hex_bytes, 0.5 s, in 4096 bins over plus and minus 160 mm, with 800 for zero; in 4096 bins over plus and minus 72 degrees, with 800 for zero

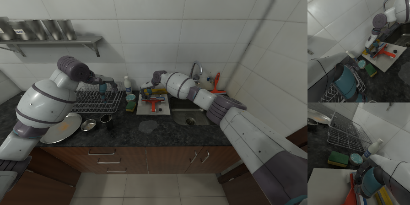R -62 572 707, 0 100 0, -85 0 53, 19, tips 21 39 153, 34 80 154, 9 78 154. L -273 400 508, 0 100 0, -26 0 -97, 86, tips 21 -5 153, 30 -111 155, 6 -112 154. Base. Head 0 42. Camera 644, 0 67 74, 100 0 0

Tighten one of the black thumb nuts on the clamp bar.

80880D8077FE802BA7F9E8048577E88067D37FD8027D57F6800800800800800800461800800800800800800800800800800800800800800
